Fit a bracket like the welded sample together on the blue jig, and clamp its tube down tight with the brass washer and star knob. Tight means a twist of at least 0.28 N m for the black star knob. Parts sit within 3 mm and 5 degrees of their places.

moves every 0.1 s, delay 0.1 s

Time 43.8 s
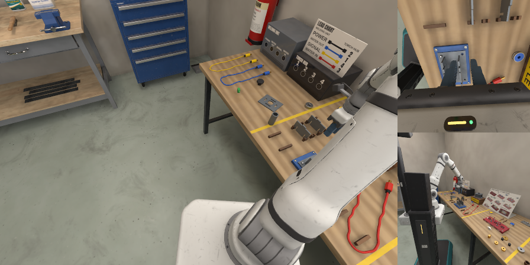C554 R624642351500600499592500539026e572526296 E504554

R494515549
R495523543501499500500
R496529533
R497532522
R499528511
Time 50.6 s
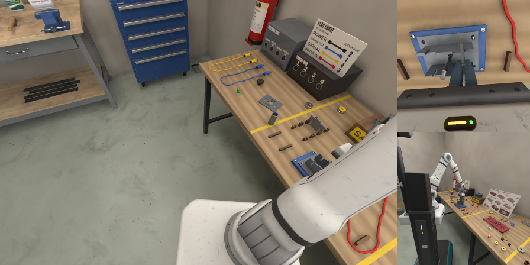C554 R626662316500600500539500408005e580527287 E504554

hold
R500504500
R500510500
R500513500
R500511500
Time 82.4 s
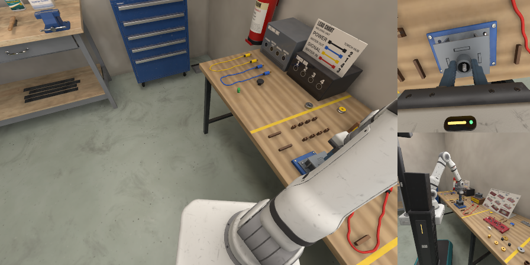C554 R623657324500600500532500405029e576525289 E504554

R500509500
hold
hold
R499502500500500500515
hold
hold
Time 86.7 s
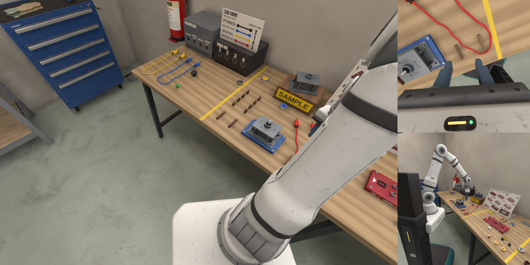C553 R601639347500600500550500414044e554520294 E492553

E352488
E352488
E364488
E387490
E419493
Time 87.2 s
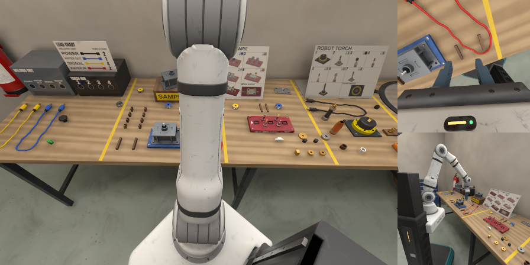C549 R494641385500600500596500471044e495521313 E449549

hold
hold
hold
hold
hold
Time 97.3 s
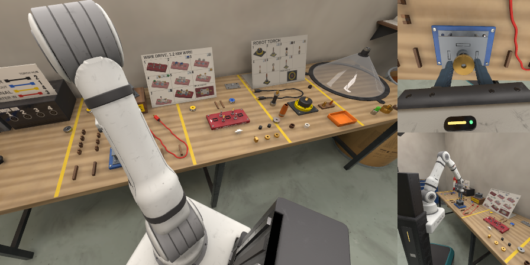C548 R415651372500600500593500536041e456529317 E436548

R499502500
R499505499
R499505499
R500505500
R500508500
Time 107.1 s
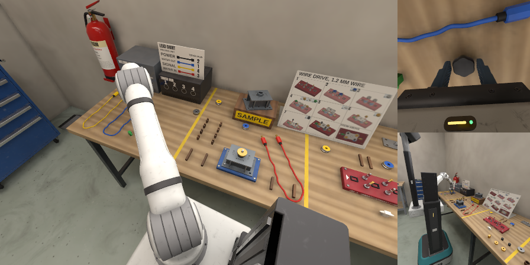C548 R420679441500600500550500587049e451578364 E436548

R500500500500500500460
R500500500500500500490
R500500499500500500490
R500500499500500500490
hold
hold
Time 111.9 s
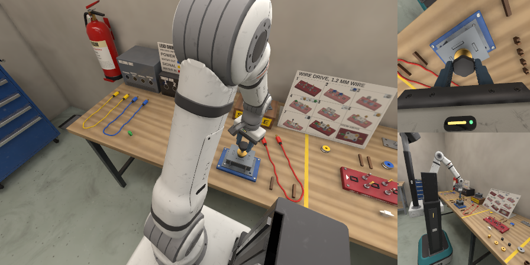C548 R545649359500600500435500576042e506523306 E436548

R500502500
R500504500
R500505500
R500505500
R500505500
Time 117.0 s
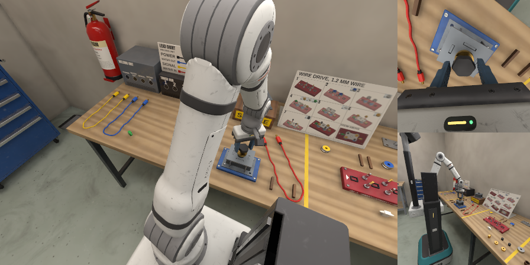C548 R545652359500600500405500470052e508524309 E436548

R500500500500445499500
R500500500500445499500
R500500500499445500500
R500500500499446500500
R500500500500446500500
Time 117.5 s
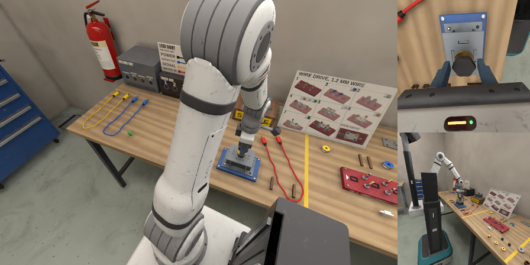C548 R545652359500600500475500403052e508524309 E436548

R499500500500445500500
R500500500500445499500
R500500500499445499500
R500500500499445499500
R500500500500445500500
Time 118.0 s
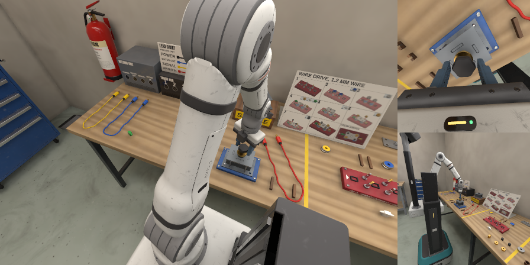C548 R545652359500600500568500427052e508524309 E436548

R500500500500446500500
R500500500499446499500
R500499500499445499500
R500499500500445500500
R500500500500445500500
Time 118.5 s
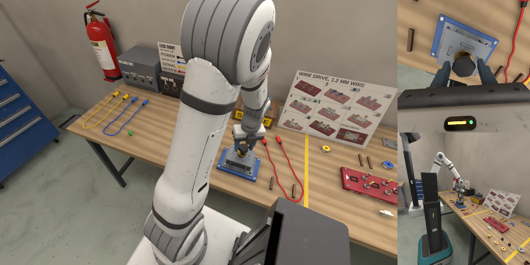C548 R545652359500600500598500519052e508524309 E436548

R500500500500446499500
R500500500499446499500
R500500500499445499500
R500500500500445500500
R500500500500449500500
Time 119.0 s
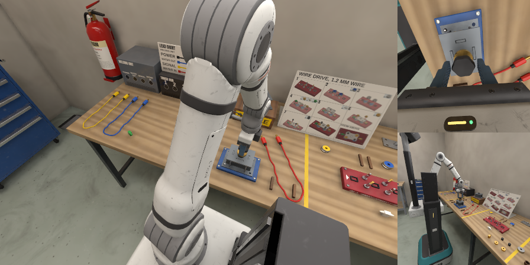C548 R545652359500600500537500593052e508524309 E436548

R500500500500468500500
R500500500500488500500
hold
R500500500500500500460
R499500500500500500460
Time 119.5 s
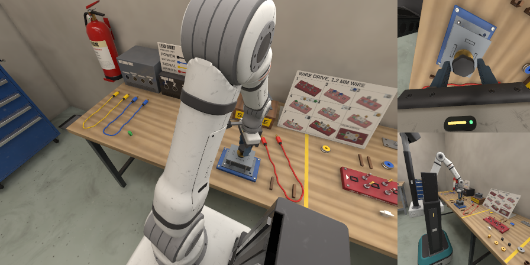C548 R545652359500600500489500599052e508524309 E436548

R499500500500500500460
R500499500500500500460
R500499500500504500490
R500499500500523500490
R500499500500543500490
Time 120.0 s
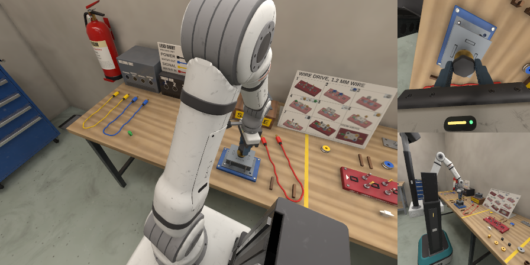C548 R545653359500600500490500600042e508524309 E436548

R500500501500553500500
R500500501500554500500
R500500501501554500500
R500500501501555500500
R500500501501555501500
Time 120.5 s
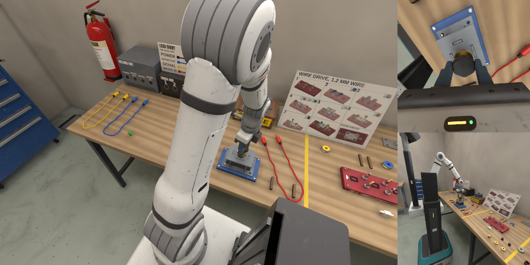C548 R545653359500600500572500570042e508524309 E436548

R500500501501555500500
R500500501501555500500
R500500501501555500500
R500500501501555500500
R500500501502555500500
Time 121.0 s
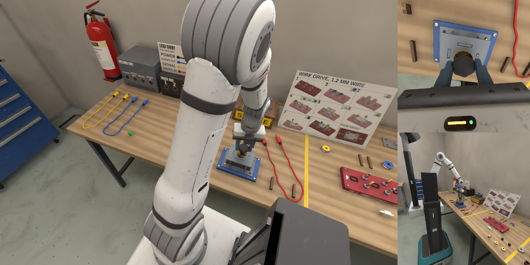C548 R545653359500600499597500476042e508524309 E436548

R500500501502555500500
R500500501501555500500
R500500501501554500500
R500500501502554500500
R500500501502555500500
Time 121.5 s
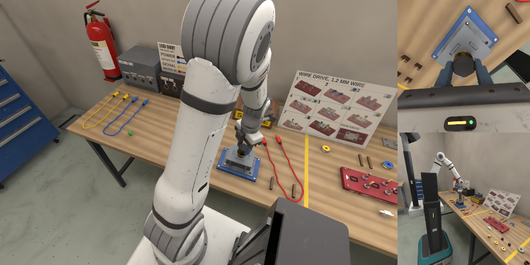C548 R545653359500600499532499405042e508524309 E436548

R500500501502555500500
R500500501502555500500
R500500501502555500500
R500500501502555500500
R500500501502555499500
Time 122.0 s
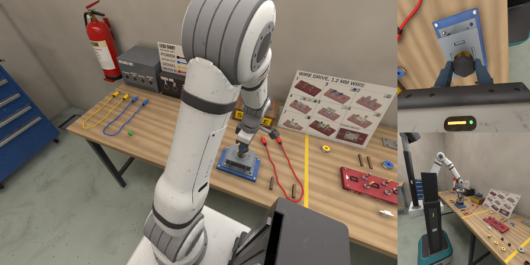C548 R545653359499600499437499423042e508524309 E436548

R500500500502555499500
R500500500502555499500
R500500500501555499500
R500500500501551499500
R500500500501532499500
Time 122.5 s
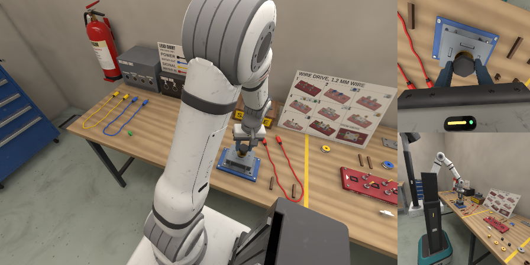C548 R545653359499600500401499513042e509524309 E436548

R500500500500512499500
hold
hold
R500500500500500499510
hold
hold
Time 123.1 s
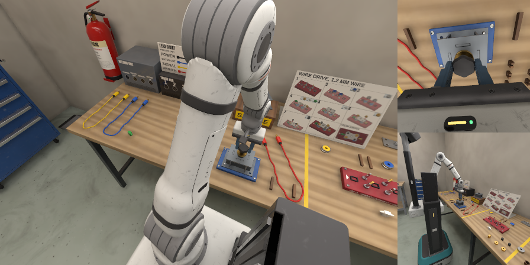C548 R545653359500600500408499540042e508524309 E436548

hold
R500499500500496500500
R500499500500478500500
R500500500500458500500
R500500500500447499500
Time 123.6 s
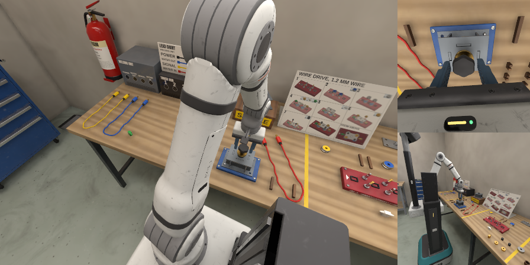C548 R545653359500600500404500528052e508524309 E436548

R500500500499445499500
R500500500499445500500
R500500501500445500500
R501500500500446500500
R500500500500446499500
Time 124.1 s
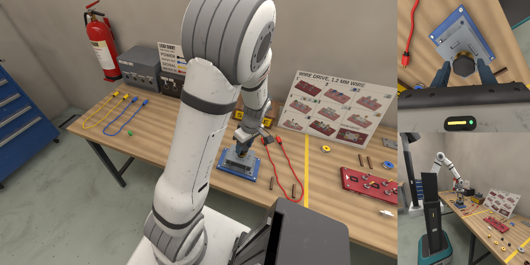C548 R545653359500600500424500435052e508524309 E436548

R500500500499445499500
R500500500499445500500
R500500500499445500500
R500500500500445500500
R499499500500446500500
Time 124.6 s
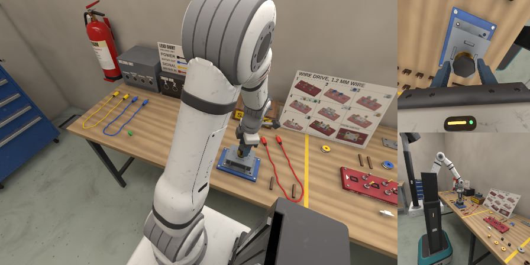C548 R545653359500600500515500401052e508524309 E436548

R500499500500446499500
R500500500500445499500
R500500500499445500500
R500500500499445500500
R500500500500445499500
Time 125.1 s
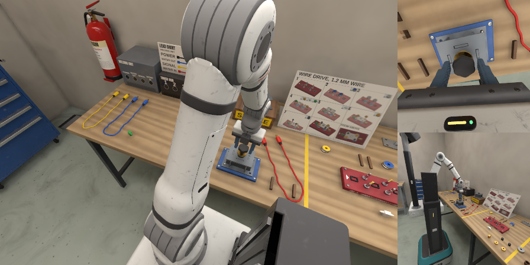C548 R545653359500600500591500459052e508524309 E436548

R500500500500446499500
R500500500499446499500
R500500500499445500500
R500500500500445500500
R500500500500445500500
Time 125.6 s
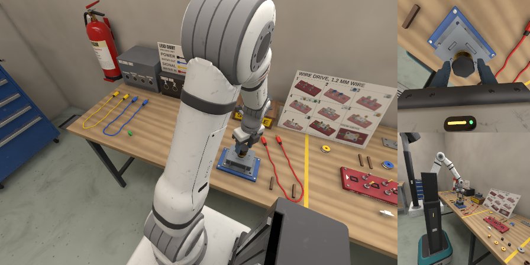C548 R545653359500600500583500556052e508524309 E436548

R500500500500445499500
R500500500500446499500
R500499500500449499500
R500499500500468500500
R500500500500488500500
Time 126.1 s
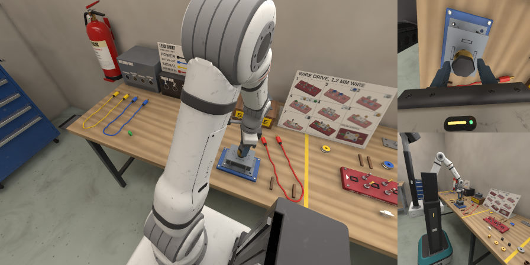C548 R545653359500600501499499600052e508524309 E436548

hold
R499500500500500500460
R499500500500500500460
R500500500500500500460
R500500500500501500460
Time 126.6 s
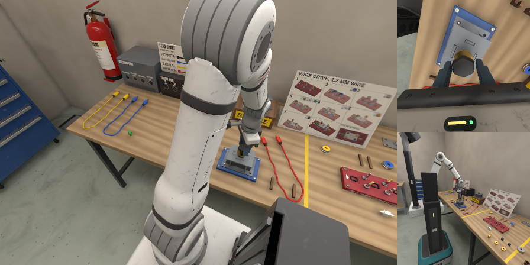C548 R545653359500600501488499599043e508524309 E436548

R500500501500504500490
R500500501500522500490
R500500501500543500490
R500500500500553500500
R500500500501555501500
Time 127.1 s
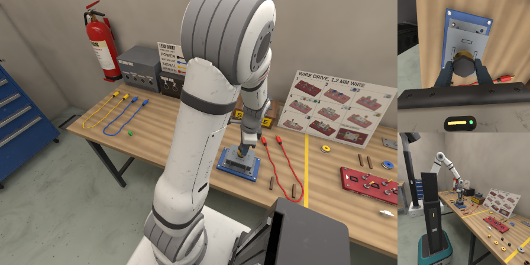C548 R545653359500600500520500598042e508524309 E436548

R500500500501555501500
R500500500501555501500
R500500500501555500500
R500500500501555500500
R500500500501555501500
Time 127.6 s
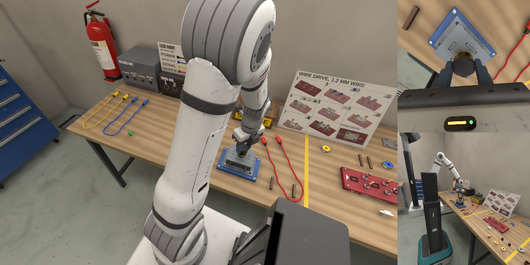C548 R545653359500600500594500535042e508524309 E436548

R500500500501554501500
R500500500501554501500
R500500500501555501500
R500500500501555501500
R500500500501555501500
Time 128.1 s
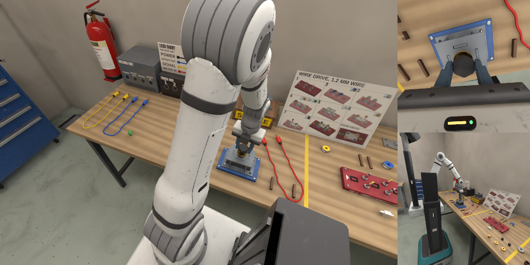C548 R545653359500600500580499440042e508524309 E436548

R500500500502555500500
R500500501502555500500
R500500501502555500500
R500500501502555500500
R500500501502555500500
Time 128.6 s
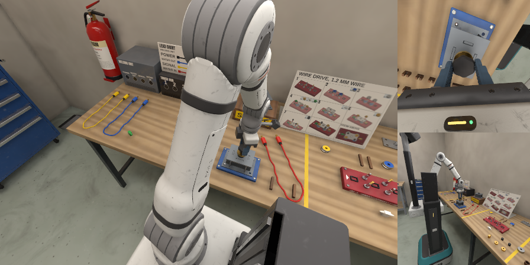C548 R545653359500600499492499400042e508524310 E436548

R500500501502555500500
R500500501502555500500
R500500501502554499500
R500500501502554499500
R500500501502555499500
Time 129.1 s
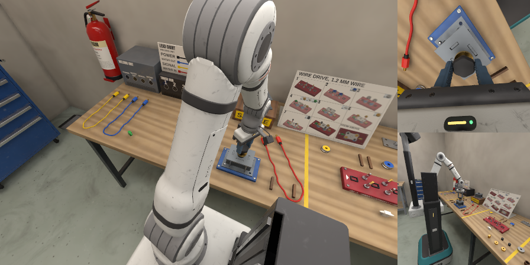C548 R545653359499600499411499453042e509524310 E436548

R500500501502555499500
R500500501501551499500
R500500501501532499500
R500500501500512499500
R500500501500502499500
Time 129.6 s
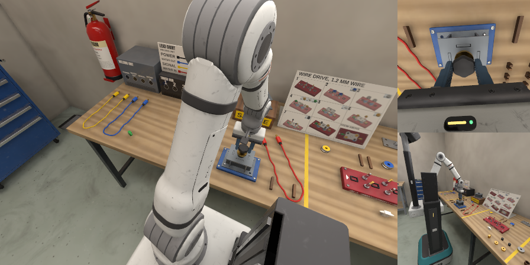C548 R545653359499600500408499538042e509524309 E436548

hold
R500500501500500499510
hold
hold
hold
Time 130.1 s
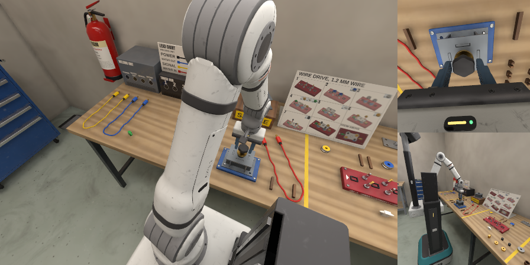C548 R545653359500600500409500541051e509524309 E436548

R500500499500496500500
R500500500500477500500
R500500500500457499500
R500500500500447499500
R500500500500446500500
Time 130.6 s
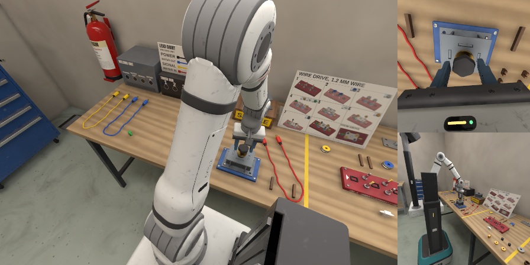C548 R545653359500600500400500509052e508524309 E436548

R501500500499446500500
R500500500499445499500
R499500500500445500500
R500499500500445500500
R501499500500446500500
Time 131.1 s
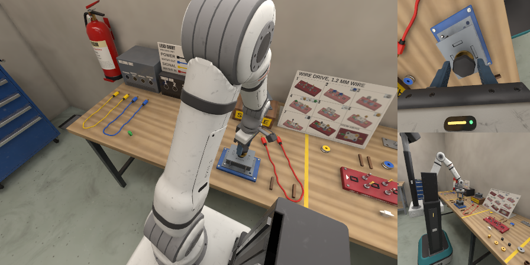C548 R545653359500600500439500421052e509524309 E436548

R500500500499446499500
R500500500499445499500
R500500500500445500500
R500500500500445500500
R500500500499445499500
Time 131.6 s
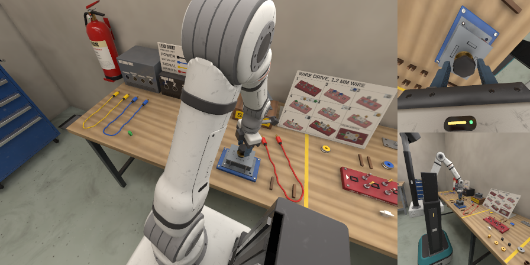C548 R545653359500600501534501406052e509524309 E436548

R499500500499445499500
R500500500500446500500
R500500500500446500500
R500500500500445499500
R500500500499445499500
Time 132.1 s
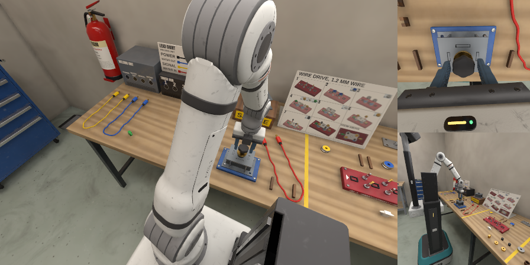C548 R545653359500600501598500478052e508524309 E436548

R500499500499445499500
R500500500499445500500
R500500500500446500500
R500500500500446500500
R500499500500445499500
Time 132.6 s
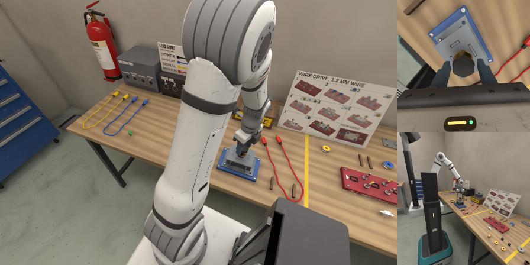C548 R545653359500600500570500571052e509524309 E436548

R500500500500445499500
R500500500500449500500
R500500500499468500500
R500500500500488500500
hold
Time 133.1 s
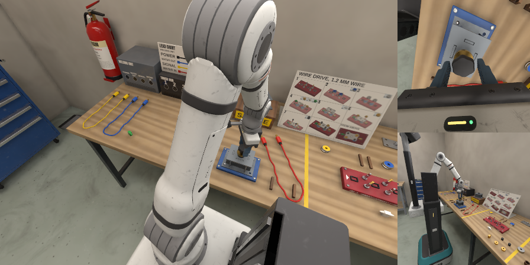C548 R545653359500600500490500600052e509524309 E436548

R500500500500500500460
R500499500500500499460
R500500500500500500460
R500500500500501500460
R500500501500501500490
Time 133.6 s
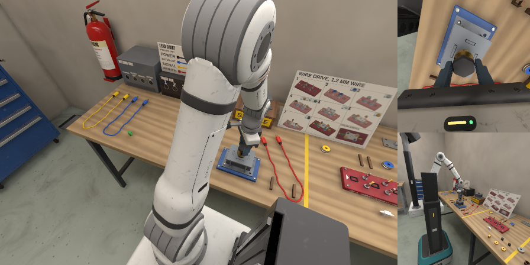C548 R545653359500600500488500599042e509524309 E436548

R500500501500500500490
R500500501500503500490
R500500500500522500500
R500500501500543500500
R500500501500553500500
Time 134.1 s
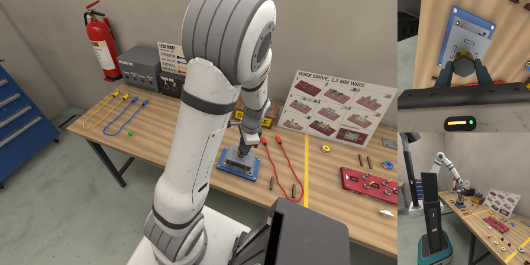C548 R545653359500600500501500600042e508524309 E436548

R500500501501555501500
R500500501501555501500
R500500501501555501500
R500500501501555500500
R500500501501555500500
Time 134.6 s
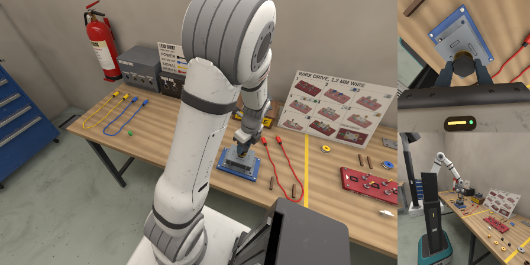C548 R545653359500600500585500553042e509524309 E436548

R500500501501555500500
R500500501501555500500
R500500501501554500500
R500500501502554500500
R500500501502555500500
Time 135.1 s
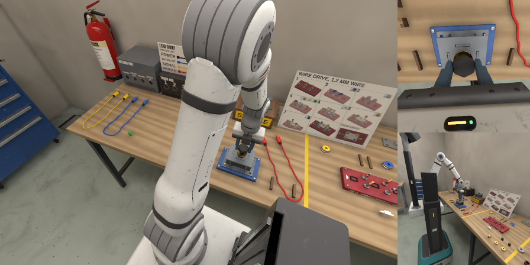C548 R545653359500600499590500457042e509524310 E436548

R500500501501555500500
R500500501501555501500
R500500501502555500500
R500500501502555500500
R500500501502555500500
